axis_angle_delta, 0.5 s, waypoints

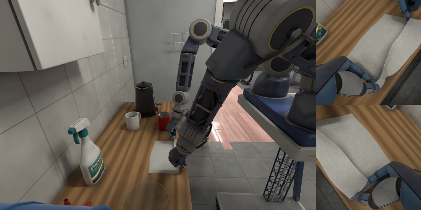R 639 -61 27, -38 15 -91, 91 21 -35, 8, tips 13 25 104, 13 53 106, 5 37 62, -8 33 55. L 623 130 49, -36 -15 -92, -92 21 33, 0, tips 12 -33 106, 14 -44 106, 5 -37 56, -8 -35 50. Camera 662 604 531, 9 -90 -42, -100 -8 -5

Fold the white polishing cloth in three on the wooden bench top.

right gripper: 0.8; thumb: 0.0 0.0 0.0; index: 0.0 0.0 0.0; middle: 0.0 0.0 0.0; ring: 0.0 0.0 0.0
left position: -3.4 -0.8 0.1; rotation: -0.01 -1.00 0.00 9.4; thumb: 0.1 -1.0 -0.3; index: 0.1 0.9 -0.3; middle: 0.0 0.0 0.0; ring: 0.0 0.0 0.0
